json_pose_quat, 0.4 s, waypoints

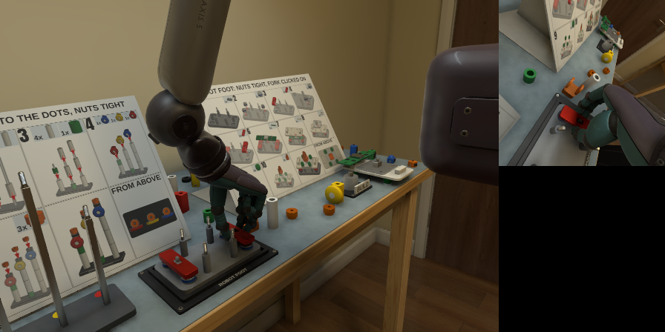R 463 70 41, 2 7 -100, 1 -100 -7, 19, tips 15 29 124, 24 64 125, 6 64 125, -10 42 56, -22 42 51. Base. Camera 54 396 329, 71 -63 -31, -68 -73 -6
{"arm": {"position": [0.463, 0.070, 0.041], "rotation": [0.034, -0.999, -0.003, -0.008], "gripper": 0.019, "thumb": [0.015, 0.029, 0.124], "index": [0.024, 0.064, 0.125], "middle": [0.006, 0.064, 0.125], "ring": [-0.010, 0.042, 0.056], "little": [-0.022, 0.042, 0.051]}, "base": [0.000, 0.000, 0.000]}

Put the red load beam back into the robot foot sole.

{"arm": {"position": [0.462, 0.070, 0.038], "rotation": [-0.007, -1.000, -0.004, 0.015], "gripper": 0.005, "thumb": [0.016, 0.043, 0.120], "index": [0.023, 0.058, 0.123], "middle": [0.005, 0.056, 0.122], "ring": [-0.011, 0.042, 0.056], "little": [-0.021, 0.041, 0.052]}}
